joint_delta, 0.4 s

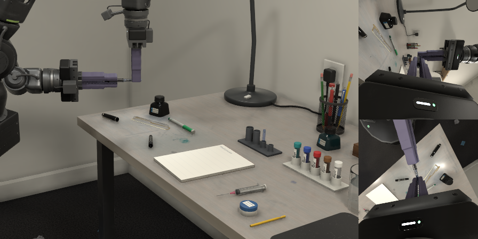R joints 47 5 18 107 -22 60 51, 396 -455 899, 0 -1 -100, 94 35 0, 6. L joints -25 73 26 109 155 59 44, 374 -393 890, 35 -94 -1, -24 -9 97, 10. Torso joints 480. Camera -1156 -909 1348, 92 19 -33, 22 -98 3

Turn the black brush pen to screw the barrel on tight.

R500501499498498499500522 L500500500501499501500497
